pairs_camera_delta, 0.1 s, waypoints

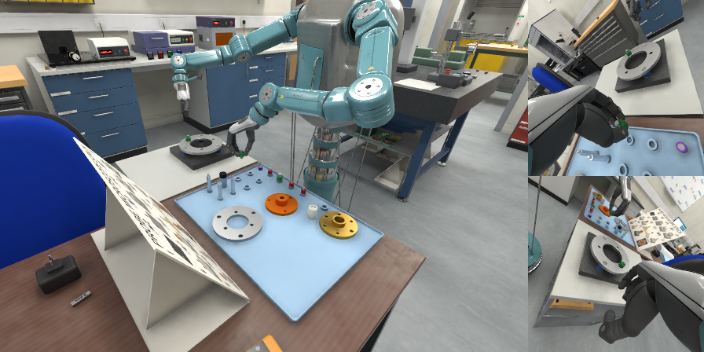R -340 -269 1180, -3 84 54, 20 53 -82, 30, tips 16 16 107, 16 78 107, 6 44 74. L -76 -81 901, -2 85 53, 99 9 -10, 11, tips 16 -33 124, 24 -60 125, 7 -59 125. Base. Camera 514, 3 -85 -53

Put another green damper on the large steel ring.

R: position x=+0 y=+0 z=+0 grip=+1 thumb thumb_x=-1 thumb_y=-1 thumb_z=+0 index index_x=-1 index_y=+0 index_z=+0 middle middle_x=+0 middle_y=+0 middle_z=-1 | L: position x=-50 y=-18 z=+28 rotation rx=-0.4 ry=-0.7 rz=+0.3 grip=-11 thumb thumb_x=+2 thumb_y=-18 thumb_z=-6 index index_x=-2 index_y=+9 index_z=-3 middle middle_x=-1 middle_y=+9 middle_z=-4 | base forward=-1 left=+0 turn_left=+0.0
